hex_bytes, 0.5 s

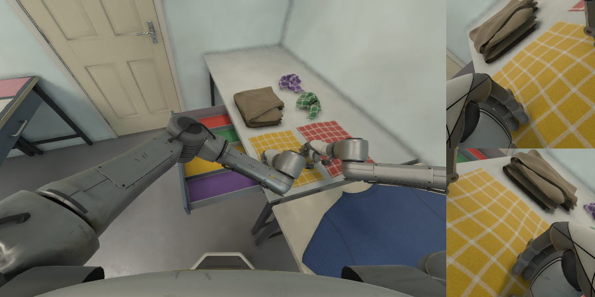R 392 654 447, 0 100 1, -33 -1 94, 27, tips 16 32 133, 25 74 135, 7 75 135, -11 73 131. L 215 653 402, 0 100 1, 14 1 -99, 37, tips 14 -24 134, 25 -77 135, 6 -77 135, -11 -77 131. Base. Head 0 52. Camera 1470, 0 79 62, 100 0 0

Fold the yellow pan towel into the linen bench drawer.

8028007FE800800800A2F7FB78781080085080D80082D80080084C8007FF800801800800800C0D80C7887E67F98317EC8018297F3800833800800800800800800
